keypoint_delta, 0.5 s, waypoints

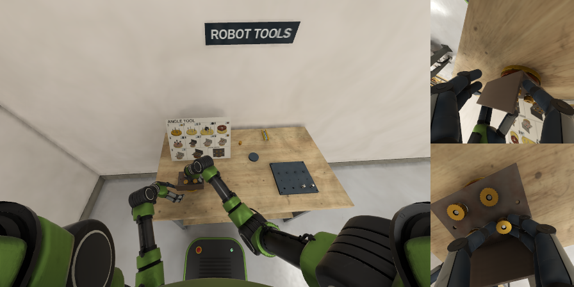R -123 817 358, 0 100 0, 97 0 -23, 17, tips 0 -17 145, 12 18 147, -12 17 147. L -208 800 285, 61 77 17, -58 29 76, 69, tips 0 44 145, 12 -42 146, -12 -42 147. Base. Head 0 52. Camera 887, 0 78 62, 100 0 0

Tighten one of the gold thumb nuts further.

R500500500484499505516499497t500492500i500508500m500509500 L500500500502499496497501503t500499500i500500500m500500500 B500500500 E500500
